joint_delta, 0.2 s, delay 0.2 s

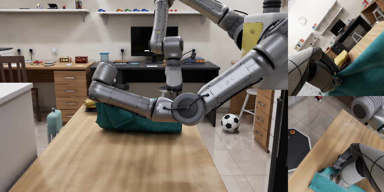R joints 122 33 -130 115 -63 24 169, 412 -33 916, -2 -42 -91, 5 90 -43, 0, tips 17 44 134, 25 59 135, 7 60 135, -11 54 131. L joints 49 12 -13 59 -101 71 102, 713 -50 917, 21 -42 -88, 4 91 -42, 1, tips 18 -44 133, 25 -61 135, 6 -62 135, -11 -56 132. Torso joints 695. Base. Camera 528 1154 1222, 2 -97 -24, -100 -2 0

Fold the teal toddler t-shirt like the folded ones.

R496452502472503506523500t501512496i499493497m499496498r500500500 L473504514498521493460499t500490497i498507498m500504498r500500500 B500500500
